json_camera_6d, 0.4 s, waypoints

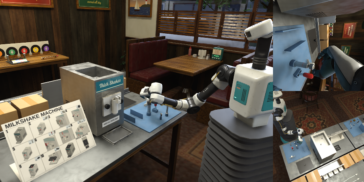R 82 57 1499, 26 44 86, -89 -24 39, 28, tips 15 17 124, 15 76 125, 6 44 74, -10 40 66, -21 39 60. Base. Camera 759, 3 -93 -36
{"arm": {"position": [0.082, 0.057, 1.499], "rotation": [-0.378, 0.867, -0.324, -0.888, -0.241, 0.392], "gripper": 0.028, "thumb": [0.015, 0.017, 0.124], "index": [0.015, 0.076, 0.125], "middle": [0.006, 0.044, 0.074], "ring": [-0.010, 0.040, 0.066], "little": [-0.021, 0.039, 0.060]}, "base": [0.000, 0.000, 0.000]}

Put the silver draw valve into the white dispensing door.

{"arm": {"position": [0.100, 0.074, 1.549], "rotation": [-0.338, 0.880, -0.333, -0.891, -0.184, 0.415], "gripper": 0.028, "thumb": [0.015, 0.016, 0.124], "index": [0.015, 0.077, 0.125], "middle": [0.006, 0.044, 0.074], "ring": [-0.010, 0.040, 0.066], "little": [-0.021, 0.039, 0.059]}, "base": [0.000, 0.000, 0.000]}
